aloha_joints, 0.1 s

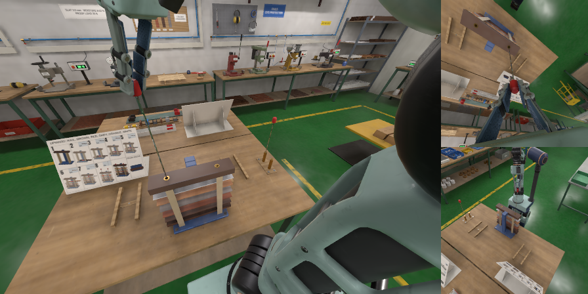R joints -35 -11 -12 76 8 93 -24, 363 168 631, 28 31 -91, -74 67 0, 20. Torso joints 430. Base. Head -20 39. Camera 1 106 717, 73 -26 -63, -33 -94 0
[-0.613, -0.199, -0.217, 1.322, 0.135, 1.618, -0.411, 0.15, 0.430, 0.000, 0.000, 0.000, -0.341, 0.681]

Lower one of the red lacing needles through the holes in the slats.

[-0.609, -0.240, -0.207, 1.452, 0.125, 1.530, -0.417, 0.08, 0.430, 0.000, 0.000, 0.000, -0.341, 0.681]
